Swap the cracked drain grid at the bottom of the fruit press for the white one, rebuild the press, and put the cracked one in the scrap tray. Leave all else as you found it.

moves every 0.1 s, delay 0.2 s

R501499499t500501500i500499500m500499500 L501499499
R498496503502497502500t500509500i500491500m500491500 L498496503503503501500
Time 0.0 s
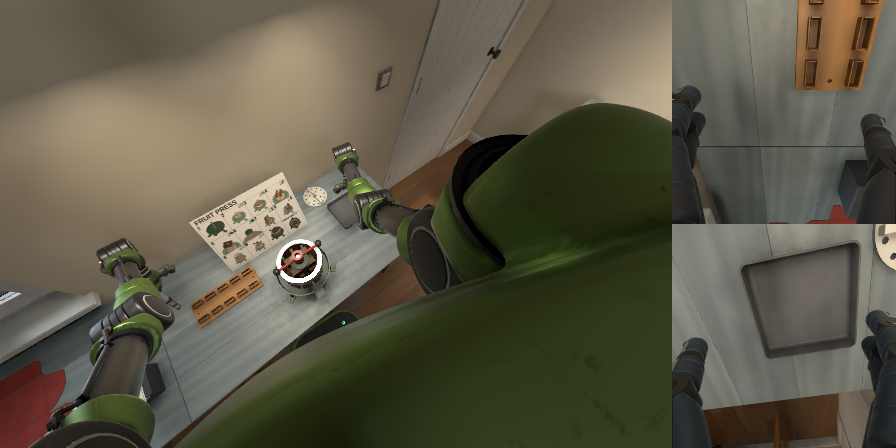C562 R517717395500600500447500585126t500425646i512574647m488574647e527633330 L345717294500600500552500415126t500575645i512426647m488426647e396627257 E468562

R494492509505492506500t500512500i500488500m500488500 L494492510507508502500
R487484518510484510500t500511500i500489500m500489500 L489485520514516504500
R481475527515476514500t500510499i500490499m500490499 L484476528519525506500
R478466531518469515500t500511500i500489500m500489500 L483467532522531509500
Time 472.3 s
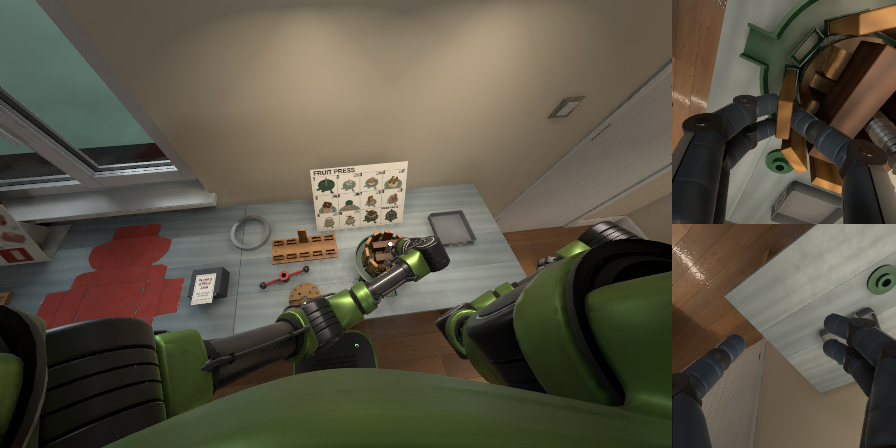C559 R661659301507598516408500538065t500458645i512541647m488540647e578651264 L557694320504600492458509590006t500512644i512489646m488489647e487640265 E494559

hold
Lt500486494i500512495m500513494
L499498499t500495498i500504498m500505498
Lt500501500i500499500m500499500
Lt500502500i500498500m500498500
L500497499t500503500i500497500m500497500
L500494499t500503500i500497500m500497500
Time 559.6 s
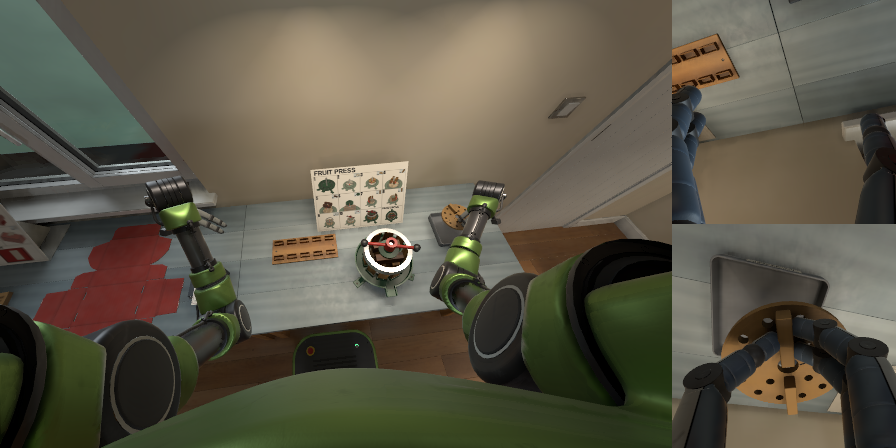C559 R638702371496600502408497460006t500490644i512513646m488513646e579642290 L388658346504599517403500525126t500575646i512426647m488426646e431651266 E494559

R504531500
hold
R499506499501500500500
hold
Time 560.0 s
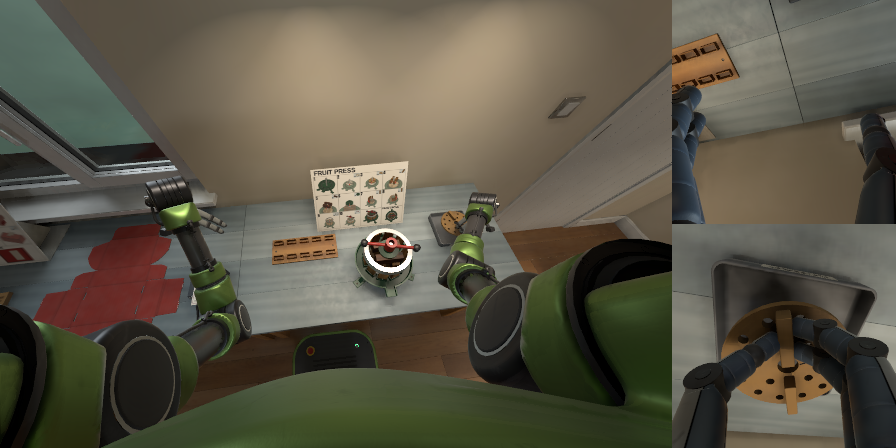C559 R642717373496600503407497462006t500490644i512513646m488513646e582639294 L388658346504599516403500525126t500575646i512426647m488426646e431651266 E494559

hold
hold
R500508499502500501500
R500517499503500503500
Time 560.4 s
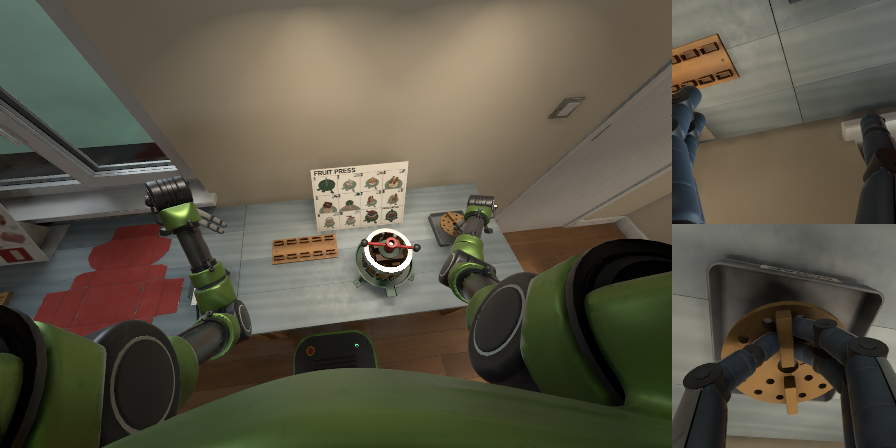C559 R642718373496600503407498462006t500490644i512513646m488513646e582639294 L388658346504599516403500525126t500575646i512426647m488426646e431651266 E494559

R500525499t500519491i500480491m500479489
R501527499
R501524499
R500519498
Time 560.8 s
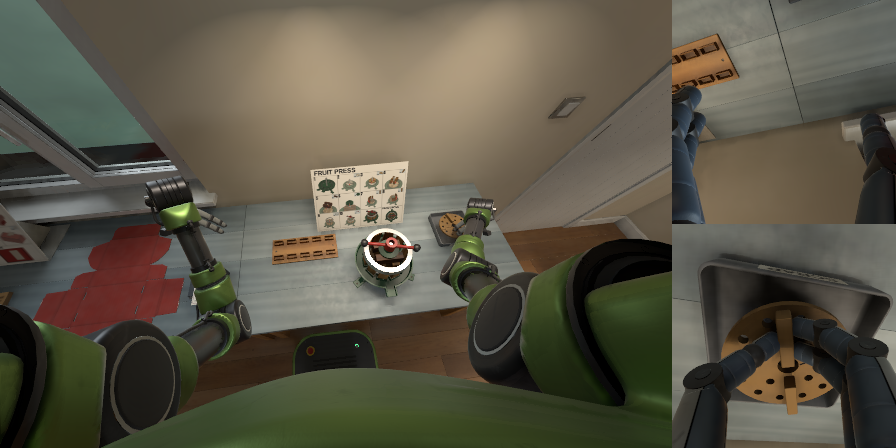C559 R642723373494600505407496462006t500490644i512513646m488512646e585637296 L388658346504599516403500525126t500575646i512426647m488426646e431651266 E494559

R499511499501500500500
hold
hold
hold
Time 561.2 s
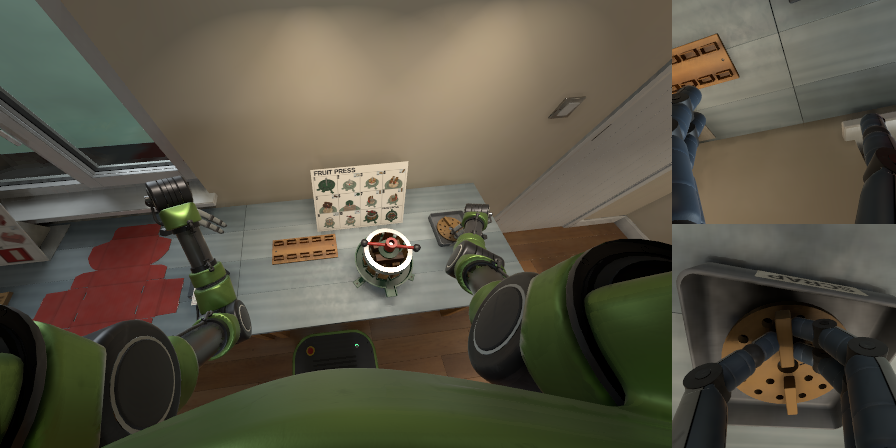C559 R642729373493600506407496462006t500489645i512512646m488512646e586634298 L388658346504599516403500525126t500575646i512426647m488426646e431651266 E494559

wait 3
Rt500510496i500490496m500489495
R499498498t500501500i500499500m500499500
Rt500498500i500501500m500501500
Rt500497500i500503500m500503500
R500498499t500497500i500504500m500504500
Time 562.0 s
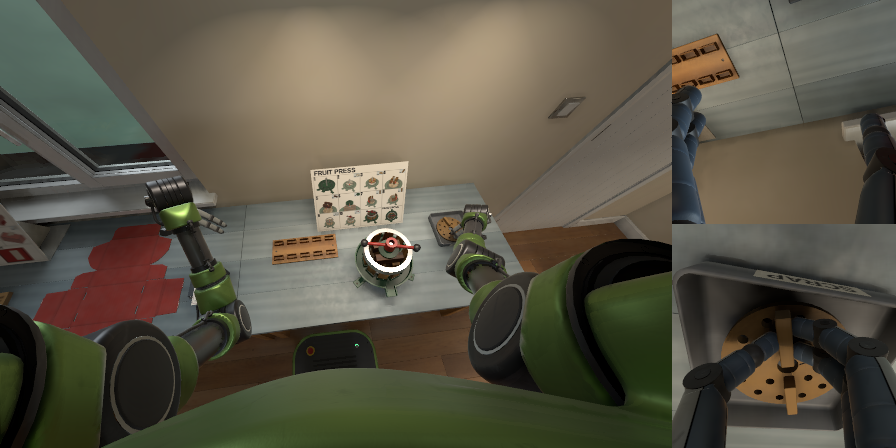C559 R642729373494600506407496462008t500488645i512513646m488513647e586635298 L388658346504599516403500525126t500575646i512426647m488426646e431651266 E494559

R500495499t500493500i500506500m500506500
R500485499t500492500i500504500m500504500
R500473499t500494500m500503500
R500461499t500498500i500501500
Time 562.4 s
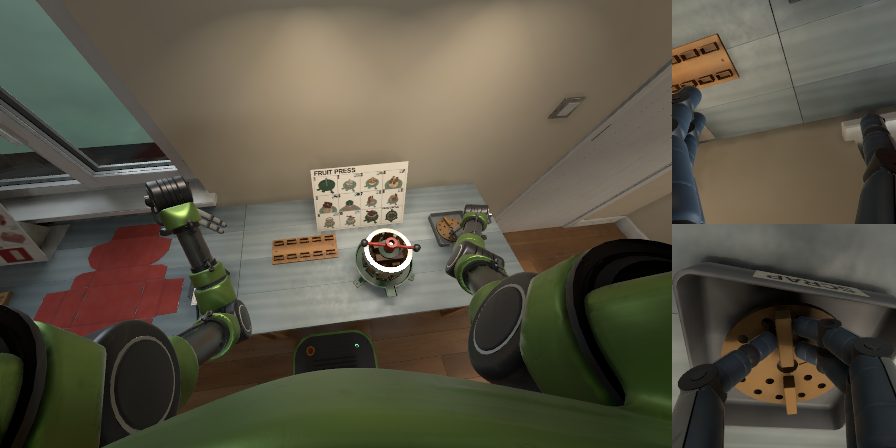C559 R642729373493600506407496462018t500483645i512518646m488518646e586635298 L388658346504599516403500525126t500575646i512426647m488426646e431651266 E494559

R499452498
R498443497
R496436494
R491437488
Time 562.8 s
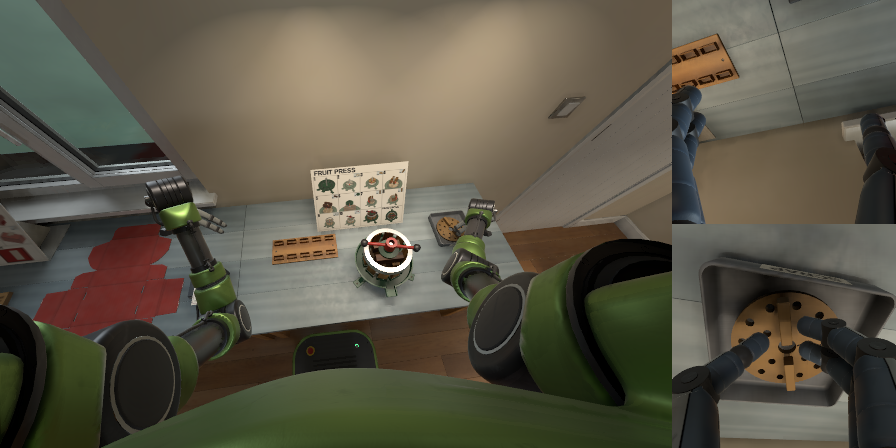C559 R643717373494600506407496462023t500479645i512519646m488520647e583640293 L388658346504599516403500525126t500575646i512426647m488426646e431651266 E494559

R487442482
R484453478
R484463478
R488476484
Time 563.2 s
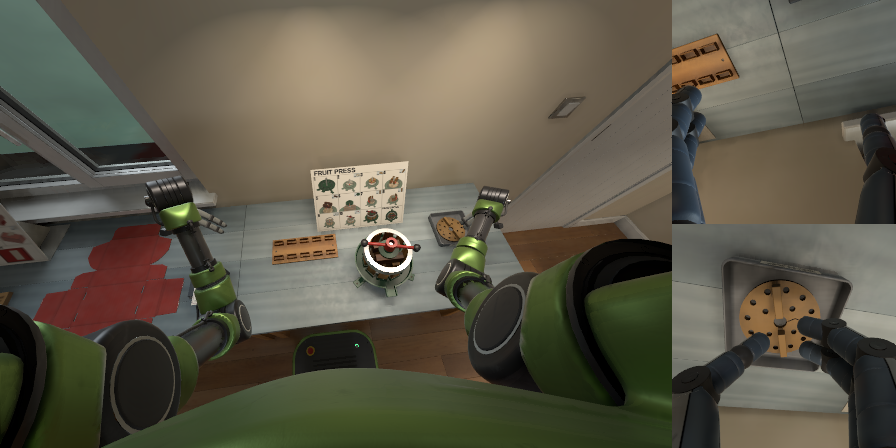C559 R640699370494600506407497462023t500479645i512519646m488520647e578644286 L388658346504599516403500525126t500575646i512426647m488426646e431651266 E494559

hold
R497494496
R499498498
hold
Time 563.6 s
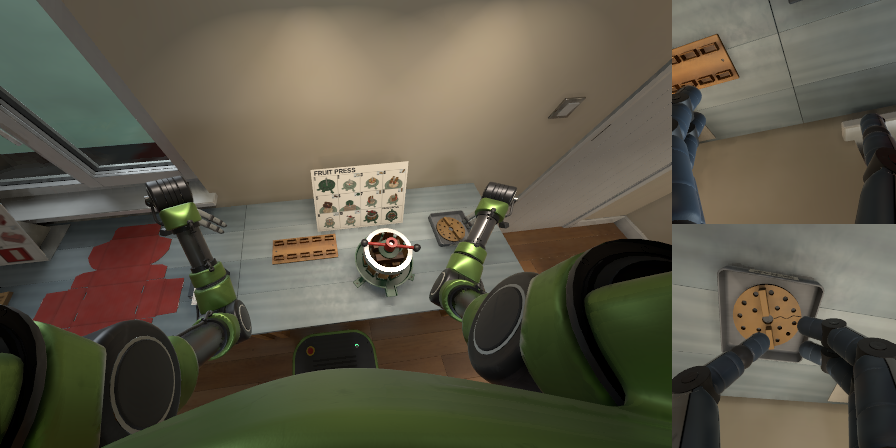C559 R637691365494600506407497462023t500479645i512519646m488520647e576646284 L388658346504599516403500525126t500575646i512426647m488426646e431651266 E494559

hold
hold
hold
R499499499
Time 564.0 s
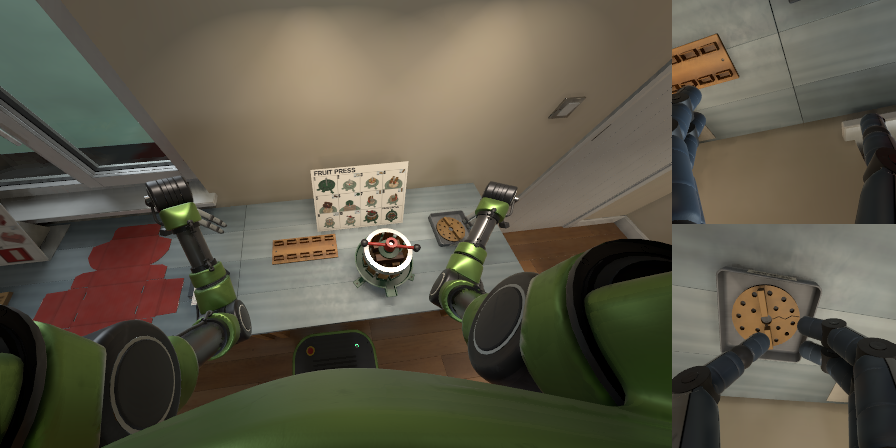C559 R637691365493600506407496462023t500479645i512519646m488520647e576646283 L388658346504599516403500525126t500575646i512426647m488426646e431651266 E494559

hold
hold
hold
hold
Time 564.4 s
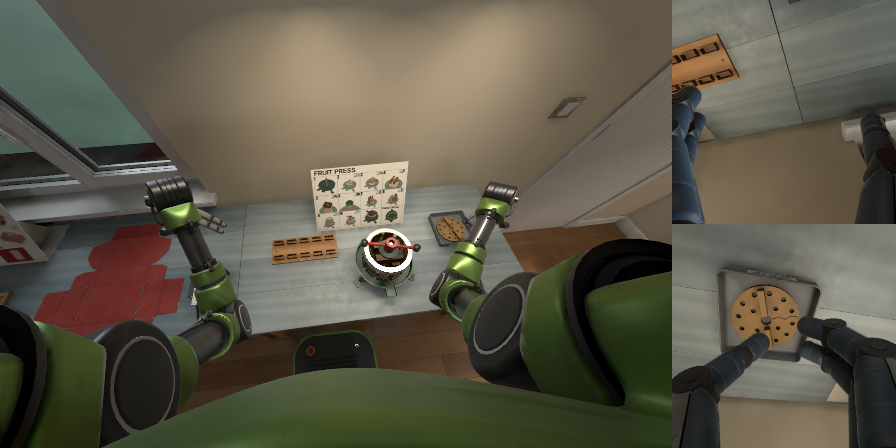C559 R637691365493600506407496462023t500479645i512519646m488520647e576646284 L388658346504599516403500525126t500575646i512426647m488426646e431651266 E494559

hold
hold
hold
hold
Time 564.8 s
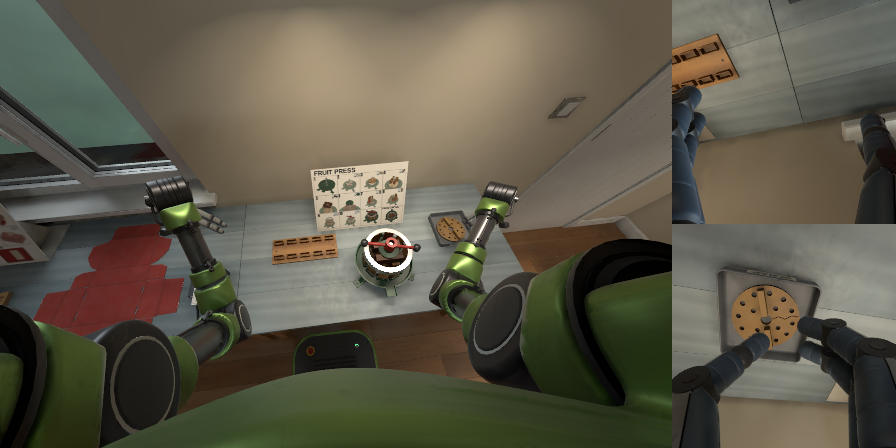C559 R637691365493600506407496462023t500479645i512519646m488520647e576646284 L388658346504599516403500525126t500575646i512426647m488426646e431651266 E494559

done
